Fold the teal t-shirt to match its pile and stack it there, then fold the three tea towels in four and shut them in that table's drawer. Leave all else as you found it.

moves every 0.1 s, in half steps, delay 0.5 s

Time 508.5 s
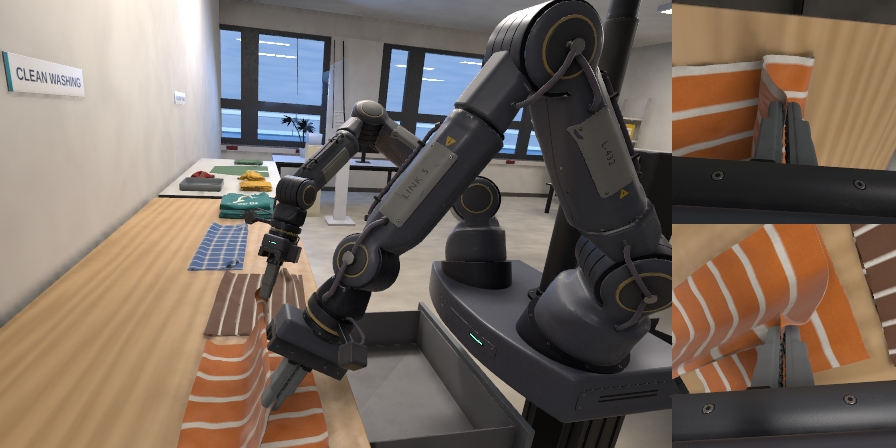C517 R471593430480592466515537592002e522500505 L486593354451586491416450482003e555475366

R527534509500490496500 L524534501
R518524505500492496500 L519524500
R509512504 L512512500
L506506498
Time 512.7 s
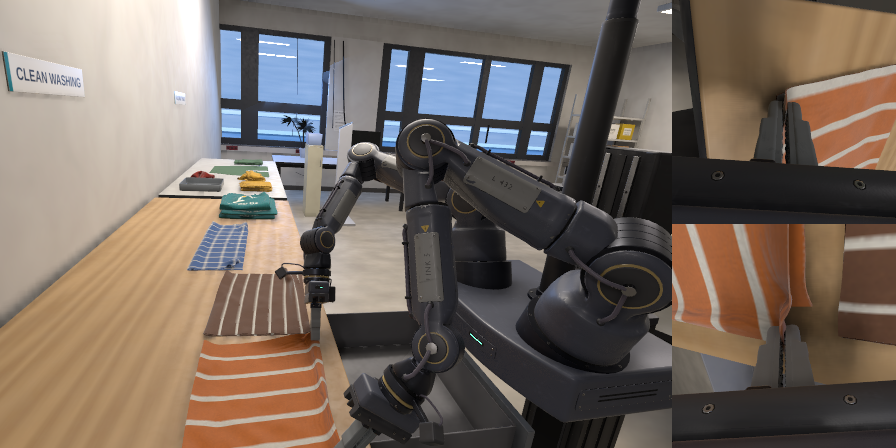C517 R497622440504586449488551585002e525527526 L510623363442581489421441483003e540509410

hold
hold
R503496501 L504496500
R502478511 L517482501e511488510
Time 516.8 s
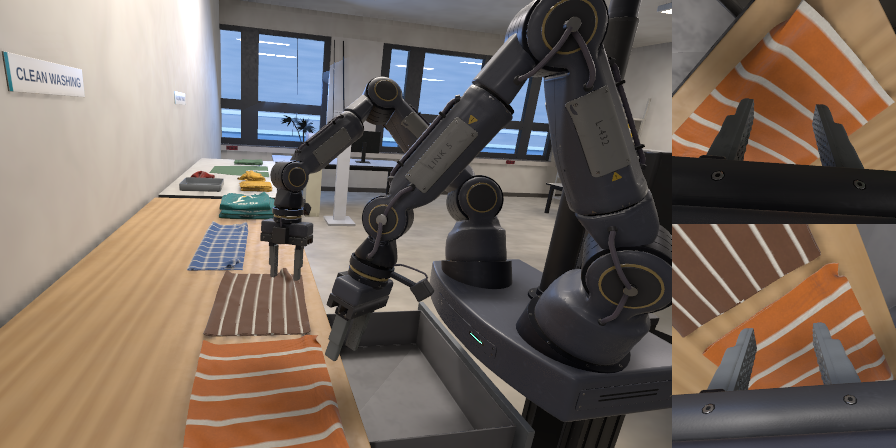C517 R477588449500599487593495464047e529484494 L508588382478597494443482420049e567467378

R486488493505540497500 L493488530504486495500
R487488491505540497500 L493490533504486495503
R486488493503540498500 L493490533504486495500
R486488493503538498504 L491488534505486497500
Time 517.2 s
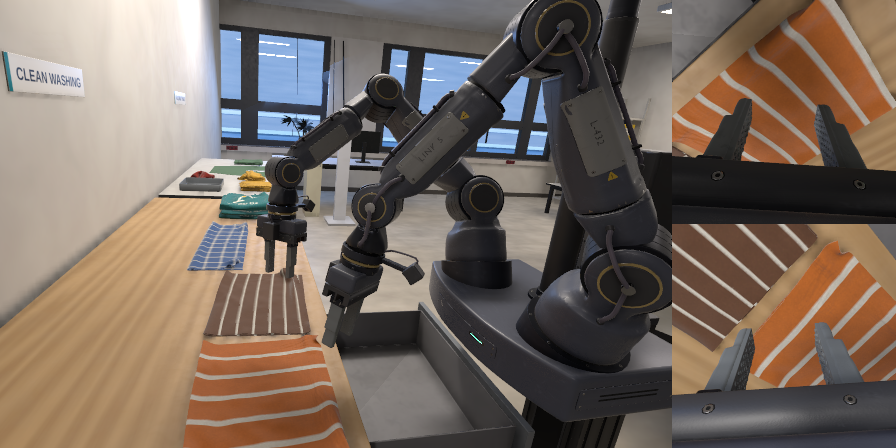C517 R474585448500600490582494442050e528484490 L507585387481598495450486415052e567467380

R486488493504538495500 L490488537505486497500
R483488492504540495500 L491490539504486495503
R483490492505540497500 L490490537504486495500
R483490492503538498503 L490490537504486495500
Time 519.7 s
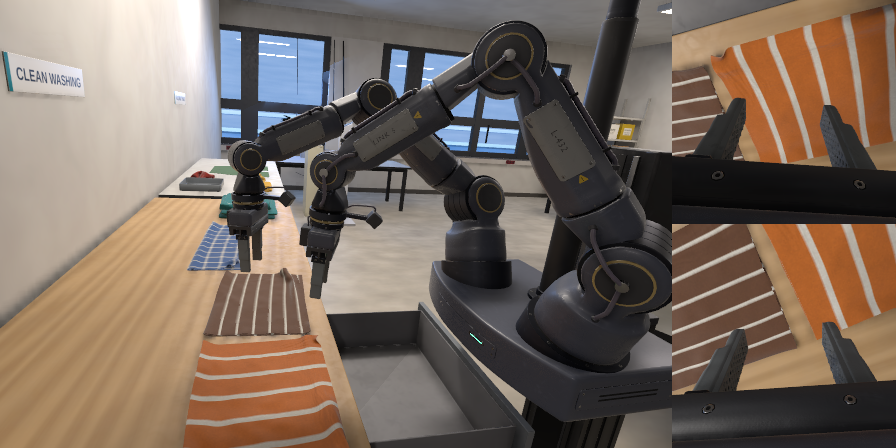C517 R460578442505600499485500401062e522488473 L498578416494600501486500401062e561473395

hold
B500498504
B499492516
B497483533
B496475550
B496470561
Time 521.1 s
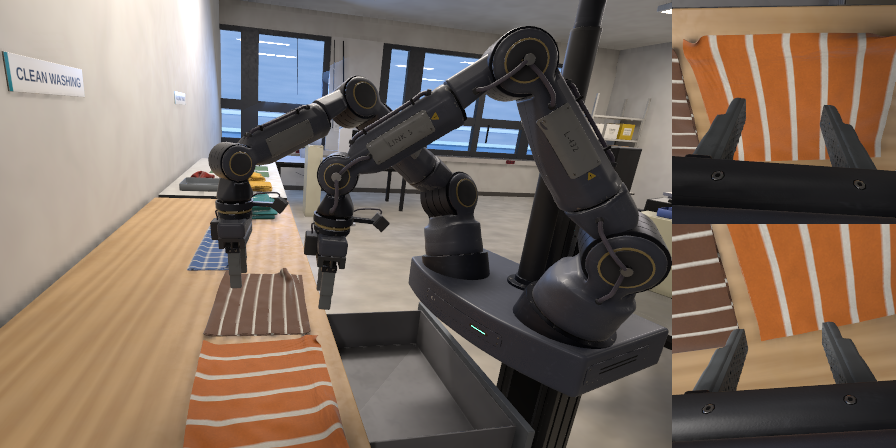C517 R458578420506600500511499401062e511488467 L500578405494600500511500401062e567473400

hold
hold
R502500499 L503502501
R495510484 L499514498
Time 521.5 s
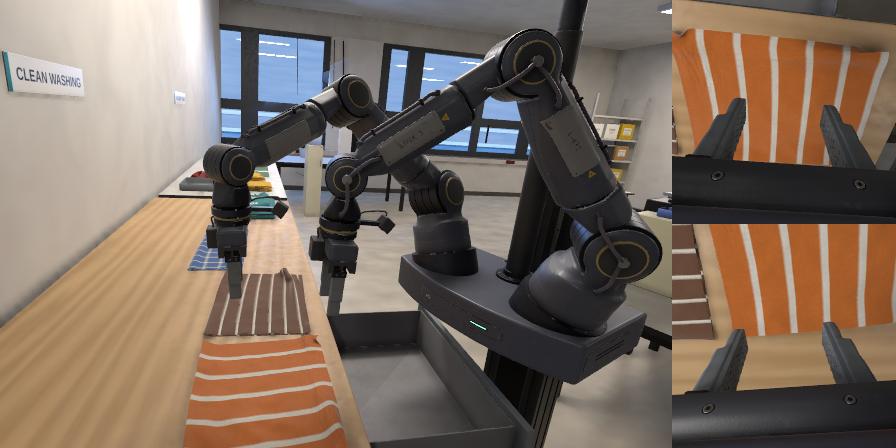C517 R459578412505600501520500402062e506488462 L503578401494600499521500402062e570473403

R486524471499500503505 L496532498500500500505
R478542455 L492552498
R473554446499500503500 L489566498
R477562446499500503500 L489572498
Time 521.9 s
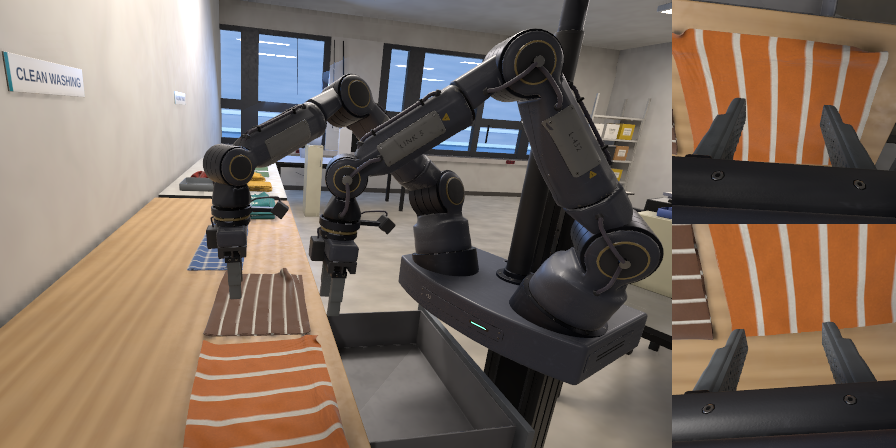C517 R459578412505600501520500402062e506488462 L503578401494600499521500402062e570473403

R486564452499500506497 L490570499500500500505
R492568458 L490572499499500498505
R495572463 L490572499499500498497
R497580466499500503500 L490574499502500499500
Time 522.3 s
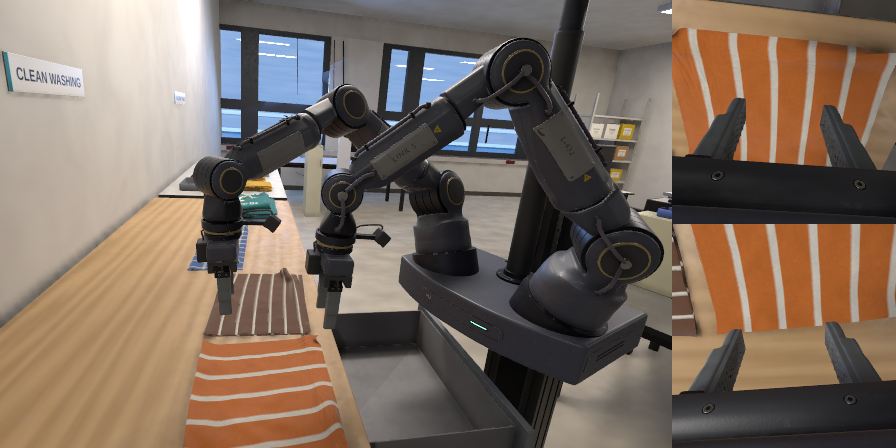C517 R455585405504600501520500402067e504493458 L501586401495600499521500402062e566477403

R498580471498500504500 L492568498502500499500
R502564480 L496554498
R502544489 L497536499
R504520495 L500516500
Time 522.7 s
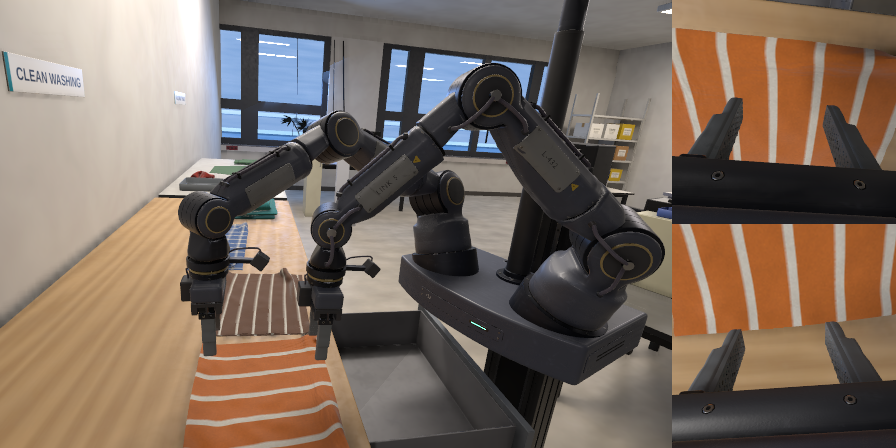C517 R452599395502600501520500402067e501507448 L498602401496600499521499402067e558486403

hold
R503498501
hold
R503500501 L500500500
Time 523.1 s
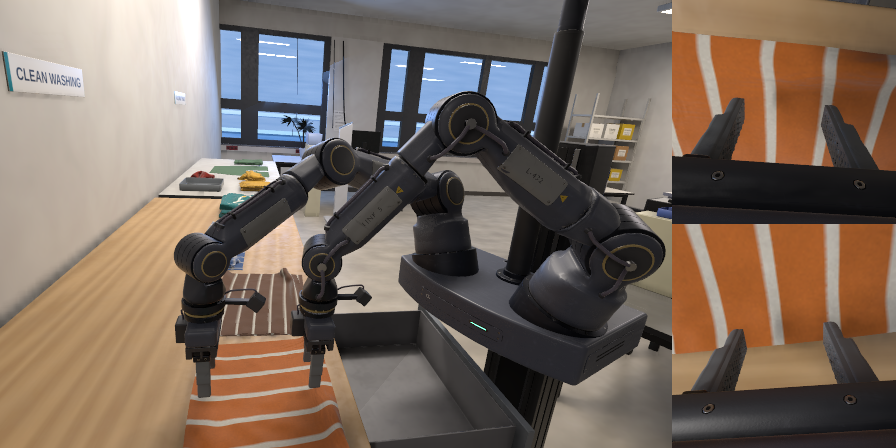C517 R451614390501600500520500402064e500520441 L497615400497600499521500402064e550496403

R497510502499500503500 L500508504501500497500
R493522504500500504500 L500520507
R492528505 L500528507501500497500
R495528503 L499528506
R499526503 L502526503
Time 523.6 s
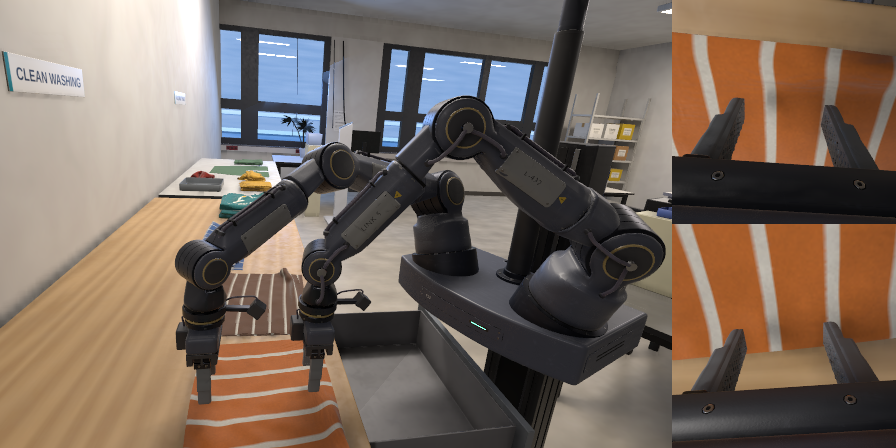C517 R451616389500600500520500402064e500522441 L497616400497600499521500402064e549497403

R501520502 L504520502
R503514501 L503514501
R503510501 L501512502
R503506501
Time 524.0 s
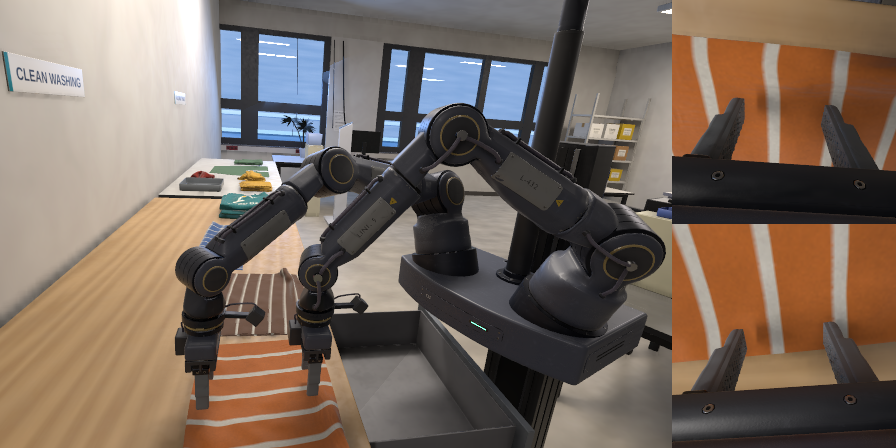C517 R450619390499600500520500402064e499524440 L496620401498600500521500402064e548501403

hold
hold
R503502501500500500495 L503502501500500500495
hold
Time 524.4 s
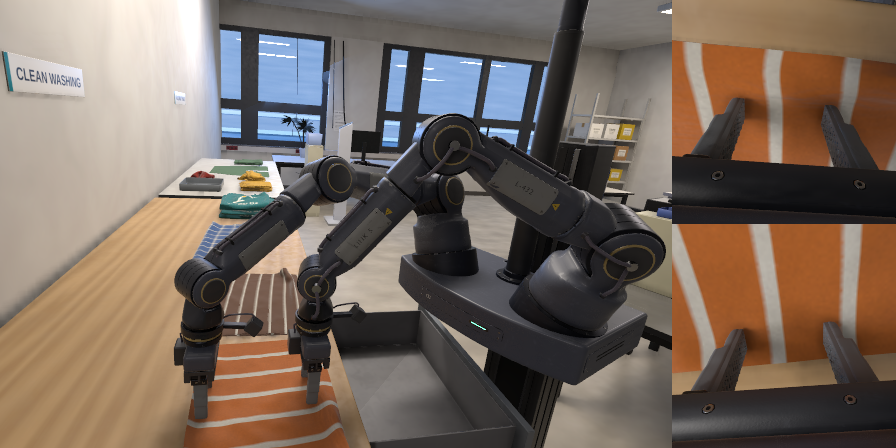C517 R449624390499600500520500402064e499528440 L496625402499600500521500402064e546504404

hold
hold
hold
hold
R506502501500500500496 L503502501500500500495
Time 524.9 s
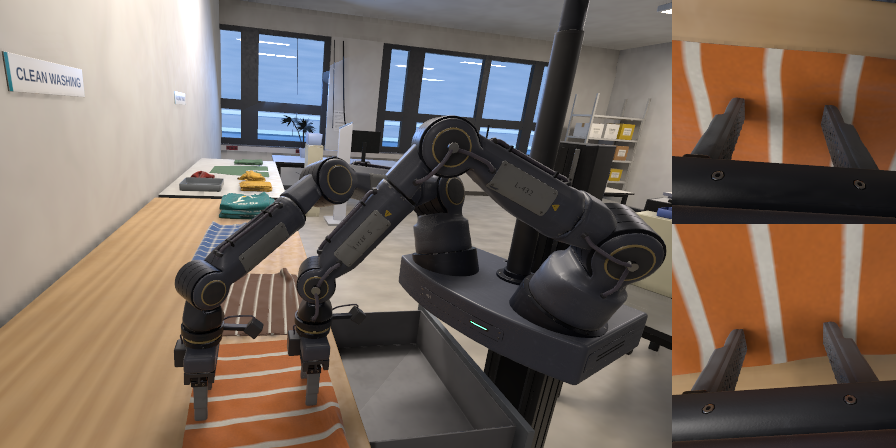C517 R449625390498600500520500402064e499529439 L496625402499600500521500402064e546505404

hold
hold
hold
R503502501500500500495 L503502498500500500496
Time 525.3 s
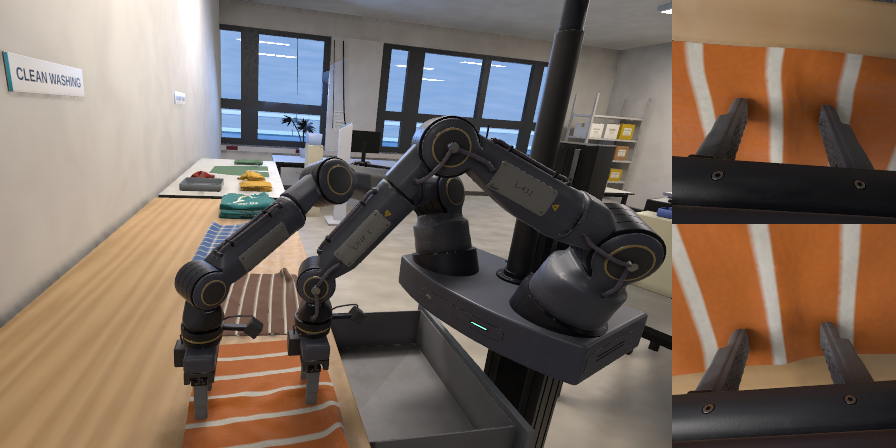C517 R449625390498600500520500402059e499529440 L496625402499600500521500402059e546505404

hold
hold
hold
R504502500500498500495 L504502500500500500495
hold
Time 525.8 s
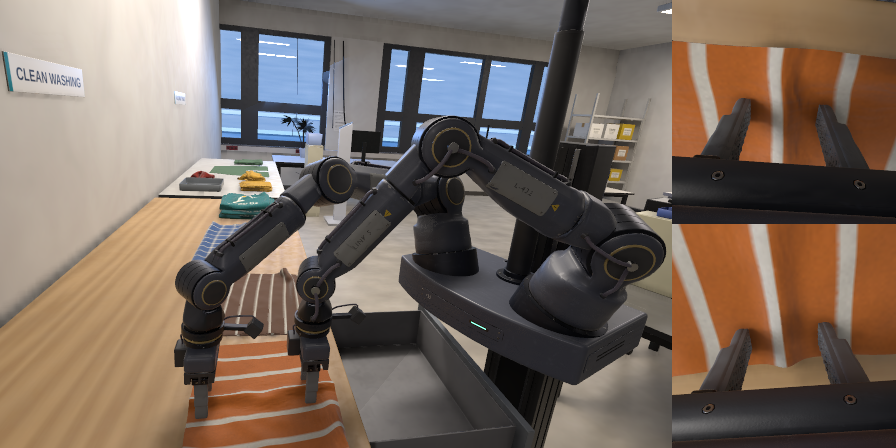C517 R449625390498600500520500402055e499529440 L496625402499600500521500402054e546505404

R506502501500500500500
hold
hold
R503502501500500500496 L503502501500500500496
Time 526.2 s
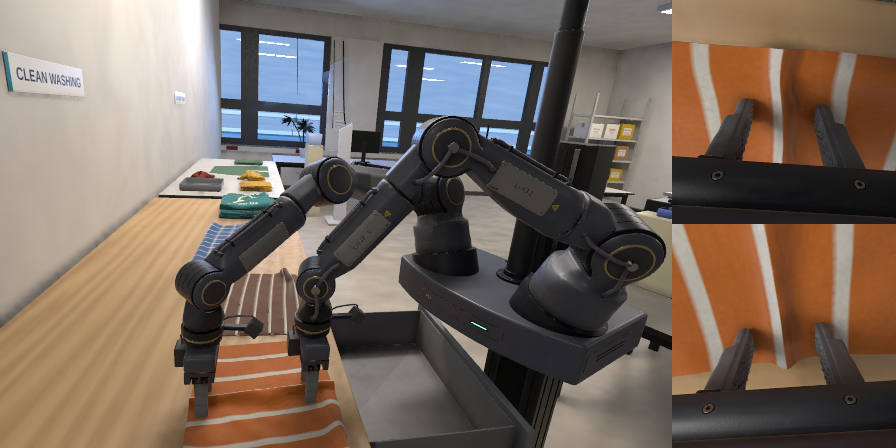C517 R449625390498600499520500402045e499529440 L496625402499600500521500402046e546505403

hold
L504502500500500500497
hold
hold
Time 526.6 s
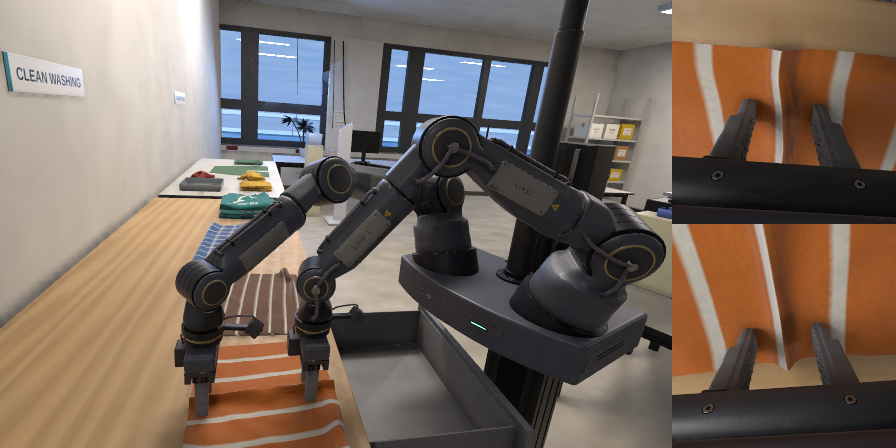C517 R449625390498600499520500402045e499529440 L496625402498600500521500402046e546505404

hold
hold
hold
L503502501500500500505
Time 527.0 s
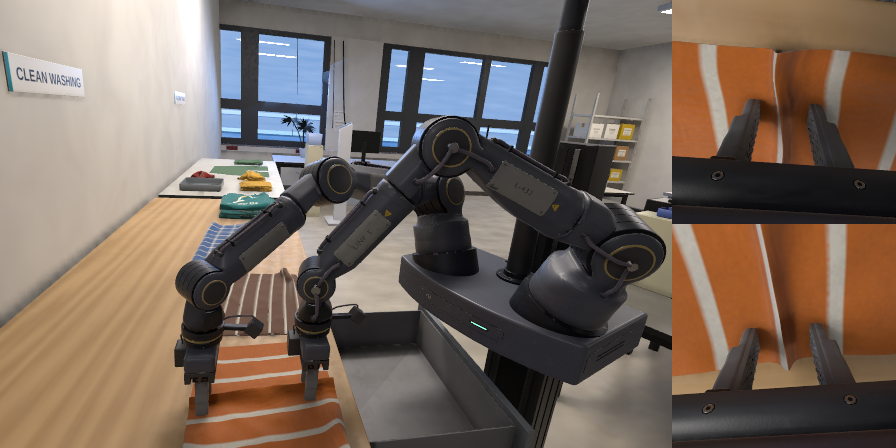C517 R449625390498600499520500402041e499529440 L496625402498600500521500402039e546505404

hold
hold
hold
L504502500500500500505
L504502500500500500497
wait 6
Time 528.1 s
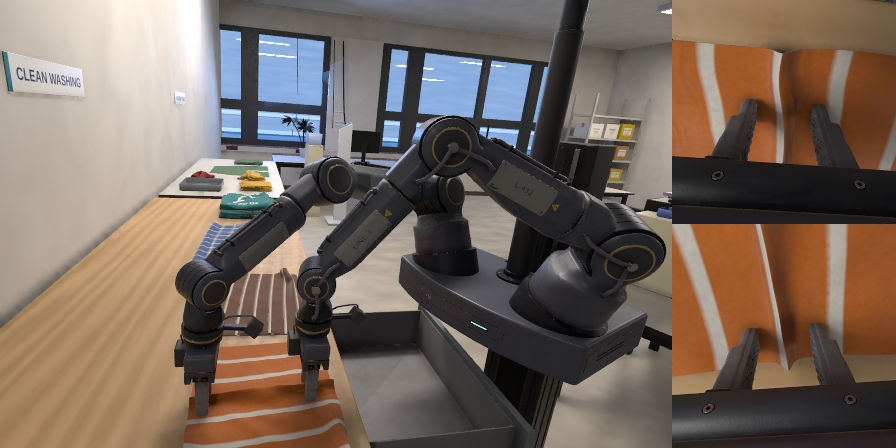C517 R449625390498600499520500402041e499529440 L496625402498600500521500402044e546505404

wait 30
R504502500500500500494 L503502501500500500496
hold
L504502500500500500495
hold
hold
hold
R503502501500500500496 L502502499500500500496
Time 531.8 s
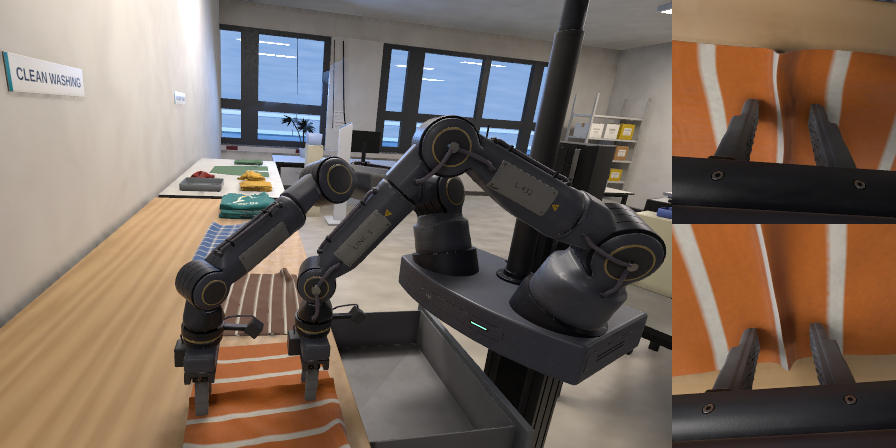C517 R449625390498600499520500402041e499529440 L496625402498600500521500402041e546505404

hold
L502502499500500500497
hold
L504502500
